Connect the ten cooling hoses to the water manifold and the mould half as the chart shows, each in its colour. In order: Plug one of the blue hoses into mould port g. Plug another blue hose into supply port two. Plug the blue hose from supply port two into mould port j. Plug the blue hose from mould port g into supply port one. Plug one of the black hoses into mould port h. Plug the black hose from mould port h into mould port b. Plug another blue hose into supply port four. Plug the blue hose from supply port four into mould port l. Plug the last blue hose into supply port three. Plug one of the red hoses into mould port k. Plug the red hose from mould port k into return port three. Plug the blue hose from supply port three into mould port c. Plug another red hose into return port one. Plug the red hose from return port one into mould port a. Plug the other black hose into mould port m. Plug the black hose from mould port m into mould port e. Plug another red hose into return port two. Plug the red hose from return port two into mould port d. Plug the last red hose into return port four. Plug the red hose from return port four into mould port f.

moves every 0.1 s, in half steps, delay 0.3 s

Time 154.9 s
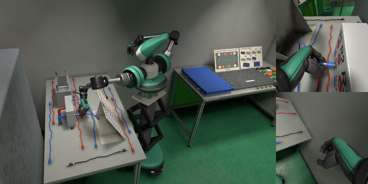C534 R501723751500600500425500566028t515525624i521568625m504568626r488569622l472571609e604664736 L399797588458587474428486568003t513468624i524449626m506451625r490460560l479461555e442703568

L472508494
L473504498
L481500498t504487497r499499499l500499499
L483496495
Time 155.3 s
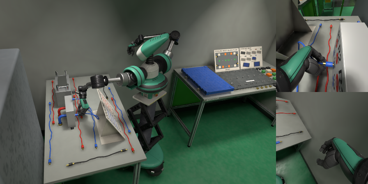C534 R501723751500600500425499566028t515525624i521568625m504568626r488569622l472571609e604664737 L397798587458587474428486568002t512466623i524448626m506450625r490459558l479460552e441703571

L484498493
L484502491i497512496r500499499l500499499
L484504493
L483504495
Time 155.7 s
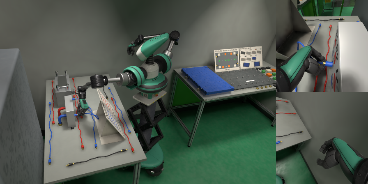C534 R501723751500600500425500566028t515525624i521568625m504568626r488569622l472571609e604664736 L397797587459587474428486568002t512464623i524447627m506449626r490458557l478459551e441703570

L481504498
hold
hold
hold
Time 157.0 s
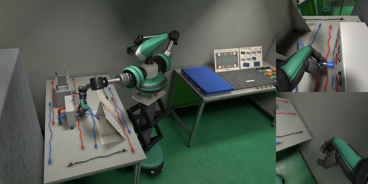C534 R500723750500600501425500566028t515525624i521568625m504568626r488569622l472571609e604664736 L398798587458587474428485568002t512467624i524449626m506451625r490457556l478458551e442704568

Lt504490497i499503499m500501498r500501502l500501501
Lt503500499i501492500m500489499r500502507l501502505
Lt503507500i501484500m499482500r500502506l501501506
Lt502509501i500487499m499482501l501502507
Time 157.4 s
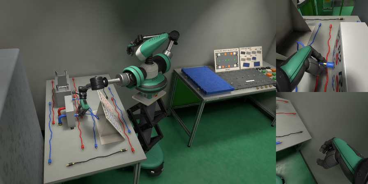C534 R500723751500600501425500566028t515525624i521568625m504568626r488569622l472571609e604664736 L398798587458587474428485568002t512467624i524450626m508451625r490457556l478458551e442704568

Lt501508501i499488500m499489501r500500502
Lt500503500r500500502
Li499497500r500500502
Lt500499500r500500502
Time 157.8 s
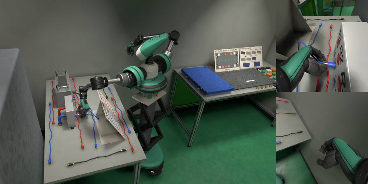C534 R501723751500600500425500566028t515525624i521568625m504568626r488569622l472571609e604664737 L399798587458587474428486568025t515474624i525436625m506433626r490460562l479461558e443704568

Lm500501500r500500502
L502494500
L506472501
L513448503e528522459
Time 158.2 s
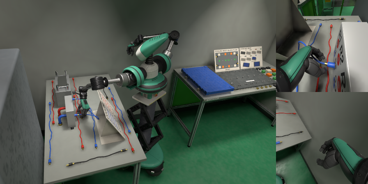C534 R500723751500600501425500566028t515525624i521568625m504568626r488569622l472571609e604664736 L399798587458587474428486568029t515475624i523432626m506431626r490460565l479461559e443704568

L516434507e531512461
L512420508e519458486
L507410503e513426503
L502436498
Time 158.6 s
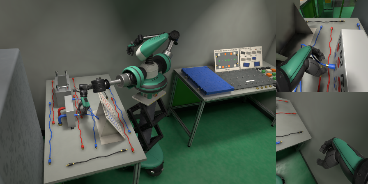C534 R500723751500600500425500566028t515525624i521568625m504568626r488569622l472571609e604664737 L401789588458587475428485568028t515475625i523431626m506432626r490460566l479461559e447707561

L502474498
L502498498500500498500
hold
hold
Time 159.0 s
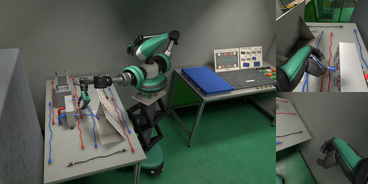C534 R501723751500600500425500566028t515525624i521568625m504568626r488569622l472571609e604664736 L402777588458587474428485568028t515475625i523431626m506432626r490460566l479461559e449696561

B500500499
B503500490
B508499474
B513498456
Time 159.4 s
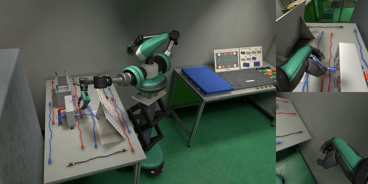C534 R500723751500600501425500566028t515525624i521568625m504568626r488569622l472571609e604664736 L402777588458587474428486568028t515475625i523431626m506432626r490460566l479461559e449696561

B517498443
B519498436
B519497436
B517497443
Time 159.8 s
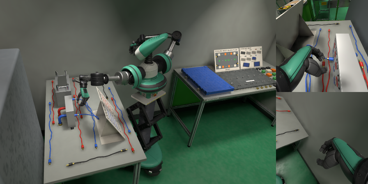C534 R510723758500600501433499574028t515525624i521568625m504568626r488569622l472571609e611664733 L393777608456587479436486576028t515475625i523431626m506432626r490460566l479461559e437696576

B513498457
B507499475
hold
hold
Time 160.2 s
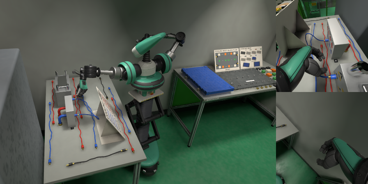C534 R524723769500600500446500584028t515525624i521568625m504568626r488569622l472571609e620664727 L385777638453587486449486585028t515475625i523431626m506432626r490460566l479461559e423696600

hold
hold
hold
hold
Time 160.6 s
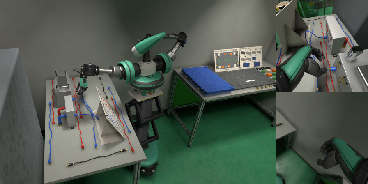C534 R525723768500600501447500585028t515525624i521568625m504568626r488569622l472571609e621664726 L385777641453587487451486586028t515475625i523431626m506432626r490460566l479461559e422696602

hold
hold
E502500
E519500
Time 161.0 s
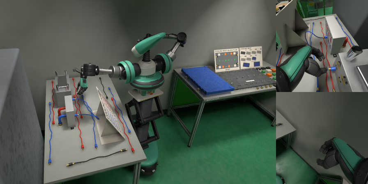C534 R525723769500600500447500585028t515525624i521568625m504568626r488569622l472571609e621664726 L385777641453587487451486586028t515475625i523431626m506432626r490460566l479461559e422696602

E548500
E578500
E593500
E586500
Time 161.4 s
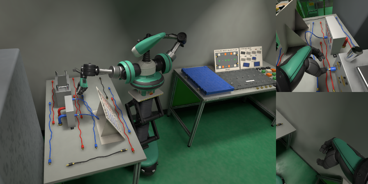C534 R525723769500600501447500585028t515525624i521568625m504568626r488569622l472571609e621664726 L385777641453587487451486586028t515475625i523431626m506432626r490460566l479461559e422696602

E558500
hold
hold
hold
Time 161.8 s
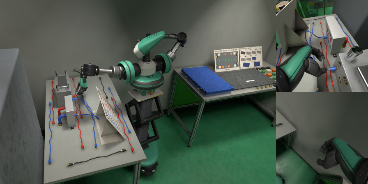C534 R525723769500600501447500585028t515525624i521568625m504568626r488569622l472571609e621664726 L385777641453587487451486586028t515475625i523431626m506432626r490460566l479461559e422696602

hold
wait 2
L502498496502510500500
L506498494502520500500
L526502507504530500500
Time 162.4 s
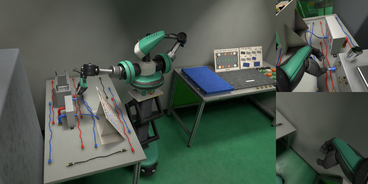C534 R525723769500600501447500585028t515525624i521568625m504568626r488569622l472571609e621664726 L385777641453587487451486586028t515475625i523431626m506432626r490460566l479461559e422696602

L549510524504538498500
L560514536504542498500
L558514538504540498500
L545514534504540496500
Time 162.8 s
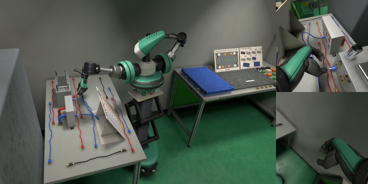C534 R525723769500600501447500585028t515525624i521568625m504568626r488569622l472571609e621664726 L388778642452587497465484592028t515475625i523431626m506432626r490460566l479461559e425690601

L533512529504542496500
L519510523504542496500
L509506520504540496500
L503506518504540496500
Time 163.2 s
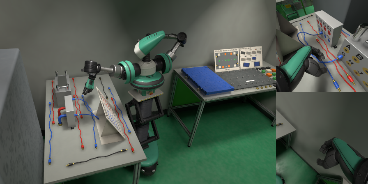C534 R525723769500600500447500585028t515525624i521568625m504568626r488569622l472571609e621664726 L399781650455588513493482598028t515475625i523431626m506432626r490460566l479461559e425688601

L501506516502540496500
L499504514502534498500
L498502510502526498500
L498502508502522498500
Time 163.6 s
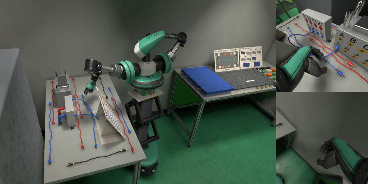C534 R525723769500600501447500585028t515525624i521568625m504568626r488569622l472571609e621664726 L401782654463589527521480596028t515475625i523431626m506432626r490460566l479461559e427684601

L498502508500520498500
L500502508500520498500
L500504508500520498500
L498502508500520498500
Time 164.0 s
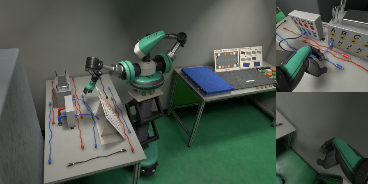C534 R525723769500600500447500585028t515525624i521568625m504568626r488569622l472571609e621664726 L401783657471589534538478590028t515475625i523431626m506432626r490460566l479461559e429681601

L498502508500520498500
L496502508502522498500
L496502506502522496500
L494502506500520498500
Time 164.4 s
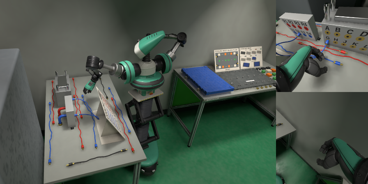C534 R525723769500600500447500585028t515525624i521568625m504568626r488569622l472571609e621664726 L401784659477590537551478583028t515475625i523431626m506432626r490460566l479461559e430679601

L494502506500520498500
L488502506500520498500
L482500507500520498500
L482500505500520498500
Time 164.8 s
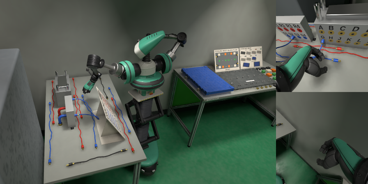C534 R525723769500600501447500585028t515525624i521568625m504568626r488569622l472571609e621664726 L401785660485590541562477575028t515475625i523431626m506432626r490460566l479461559e432677600

L480500503500522498500
L476500503500522498500
L470500501500520498500
L468500501500520498500
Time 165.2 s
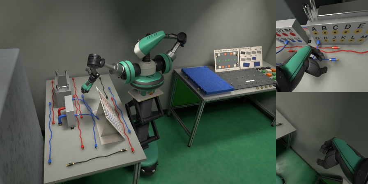C534 R525723769500600500447500585028t515525624i521568625m504568626r488569622l472571609e621664726 L398785661493590542572475565028t515475625i523431626m506432626r490460566l479461559e433675600

L468500501500520498500
L470506499498520498500
L472512499498522498500
L474516501500522498500
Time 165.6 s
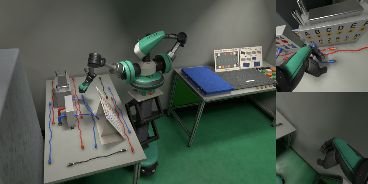C534 R525723769500600501447500585028t515525624i521568625m504568626r488569622l472571609e621664726 L392785662501590543581474553028t515475625i523431626m506432626r490460566l479461559e433674601

L474518501500520498500
L482532499500518498500
L490542498500518498500
L496532500
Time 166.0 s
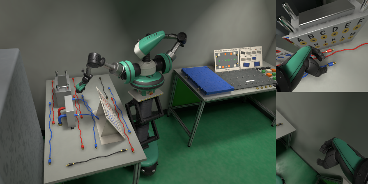C534 R525723769500600501447500585028t515525624i521568625m504568626r488569622l472571609e621664726 L387788662509591541587473540028t515475625i523431626m506432626r490460566l479461559e431676602

L498512500
hold
hold
hold
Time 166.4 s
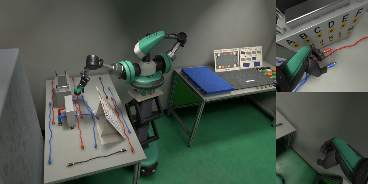C534 R525723769500600501447500585028t515525624i521568625m504568626r488569622l472571609e621664726 L385794662514591540591472532028t515475625i523431626m506432626r490460566l479461559e428681602

hold
L500498502
hold
hold
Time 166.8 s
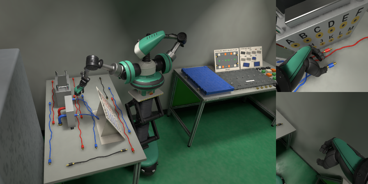C534 R525723769500600500447500585028t515525624i521568625m504568626r488569622l472571609e621664726 L385794662514591540591472532028t515475625i523431626m506432626r490460566l479461559e429681602

L500500500
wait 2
L502506506494500508500
L507514514491500518500
L511520524489498528500
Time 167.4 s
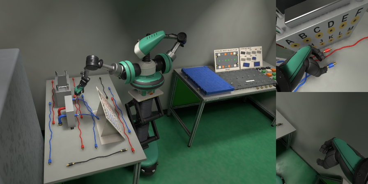C534 R525723769500600500447500585028t515525624i521568625m504568626r488569622l472571609e621664726 L385794662514591540591472532028t515475625i523431626m506432626r490460566l479461559e428681602

L511524528487498535500
L511532528487498535500
L511536524489498530500
L507540514493498520500
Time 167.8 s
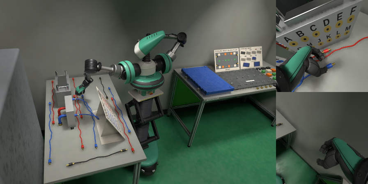C534 R525723769500600501447500585028t515525624i521568625m504568626r488569622l472571609e621664726 L386799667494595532594495534028t515475625i523431626m506432626r490460566l479461559e425692600

L504538506
L502532502
L500522500
hold
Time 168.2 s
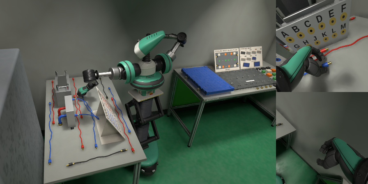C534 R525723769500600500447500585028t515525624i521568625m504568626r488569622l472571609e621664726 L387806669483595527594507534028t515475625i523431626m506432626r490460566l479461559e422711598

L502506498500500500500
Lm500499500
Lt499501500
Lt499498500i500503500m500503500
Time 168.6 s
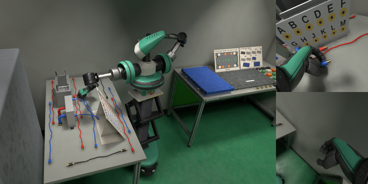C534 R526723769500600501447500585028t515525624i521568625m504568626r488569622l472571609e621664726 L387808669482594528594507534028t516474624i523431626m506432625r490460566l479461559e422714597

L500504498t499496500i500505500m500505500
L500502500i500505500
L500502500t499495500i500506500m500505500
Lt500496500i500506500m500505500
Lt500496500i500506500m500505500
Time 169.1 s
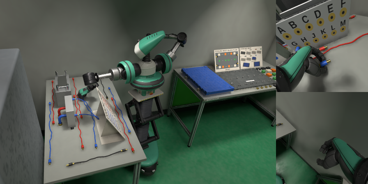C534 R525723769500600500447500585028t515525624i521568625m504568626r488569622l472571609e621664726 L387808669482594528594507534021t515471624i523436626m506435625r490460566l479461559e422714597

Lt500501500i500501500m500505500
Lt500495499i500503499m500502499
Lt501487496i499506497m499504497r500500498l500499498
Lt502480493i498509496m499506496r500500497l501500497
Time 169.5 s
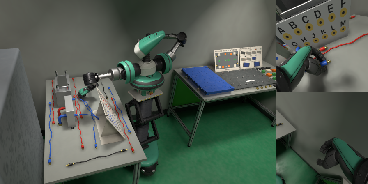C534 R525723769500600501447500585028t515525624i521568625m504568626r488569622l472571609e621664726 L387808669482594528594508534016t515470625i524440626m507439626r490460566l479461559e422714597

Lt502480493i498510497m499508497l501500497
L500498498r500500497l501499497
Lt502484495i499510497m500507497r500500497l501500498
Lt501486496i499509497m500507497l500500498
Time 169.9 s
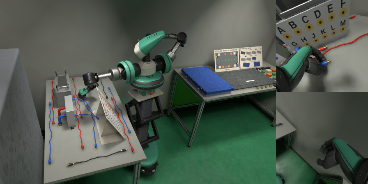C534 R525723769500600500447500585028t515525624i521568625m504568626r488569622l472571609e621664726 L387808669482594528594507534014t515468624i524440625m506439625r490460563l479461557e422714597

Lt501488496i499508497m500506497r500500497l500500498
Ll500500498
Lr500499497l500499498
Li498506498m500505498
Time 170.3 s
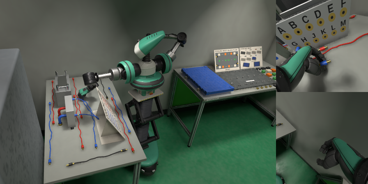C534 R525723769500600501447500585028t515525624i521568625m504568626r488569622l472571609e621664726 L387808669483594528594507534014t515468624i524440626m506439625r490460560l479461554e422713597

L500496500
L500482500r500499499l500499499
L500462500
L500434502
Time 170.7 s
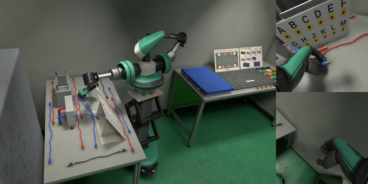C534 R525723769500600500447500585028t515525624i521568625m504568626r488569622l472571609e621664726 L387808669483594528594507534014t515469624i524441625m506439625r490459557l479460552e422713597

L500410502i499507498r499499499
L500394502t502486496
L502386500t502484495i499509497m499506497r499498499l500499500e539378512
L502384500t502482495m499507497
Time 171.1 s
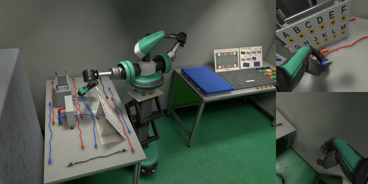C534 R525723769500600501447500585028t515525624i521568625m504568626r488569622l472571609e621664726 L387798669482594528594507535014t515468624i523440626m507439625r490458557l478459551e423699599

L500382502t502482494i498510496m499508496
L500382502
L498384500500496500500m500508497
L494406498500482500500
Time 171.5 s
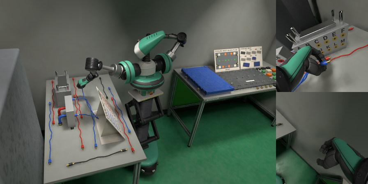C534 R525723769500600500447500585028t515525624i521568625m504568626r488569622l472571609e621664726 L387775669482594528593507535014t515468624i524440626m506439625r489457556l478458551e432676600

L490432500500470500500e508490500
L488464500500464498500e478518505
L488486500500460498500e467524515
L490500498500460498500
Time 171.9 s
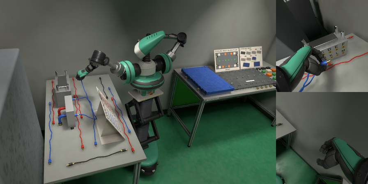C534 R526723769500600501447500585028t515525624i521568625m504568626r488569622l472571609e621664726 L386753669479594526589508545013t515468624i523440625m506439625r489457556l478458551e441667598

L494500500500460500500
L496498500500460500500
L498498500500460500500
L498500500500460498500
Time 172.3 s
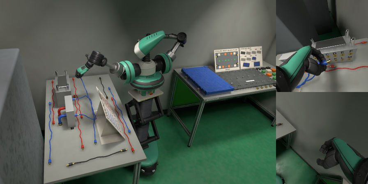C534 R525723769500600501447500585028t515525624i521568625m504568626r488569622l472571609e621664726 L384752669474594520575507566013t515468624i523440625m506439625r489457556l478458551e435671603

L496500502500460498500
L496500502500460500500
L496500500500460500500
L496500500500460500500
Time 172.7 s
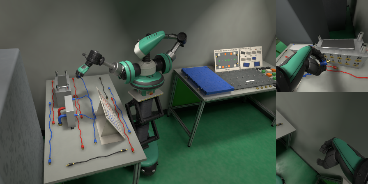C534 R525723769500600501447500585028t515525624i521568625m504568626r488569622l472571609e621664726 L383751669469594512553507584013t515468624i523440625m506439625r489457556l478458551e430672612

L496498500500460500500
L496498500502462500500
L496500502502462500500
L496506502500460500500
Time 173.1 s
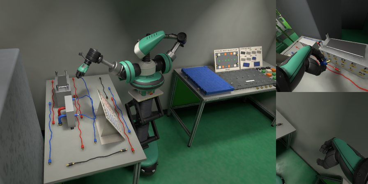C534 R525723769500600501447500585028t515525624i521568625m504568626r488569622l472571609e621664726 L382751668467594501523507597013t515468624i523440625m506439625r489457556l478458551e428673621

L496516500500460498500
L496548500500464498500
L498580500502468500500
L498604500500476500500
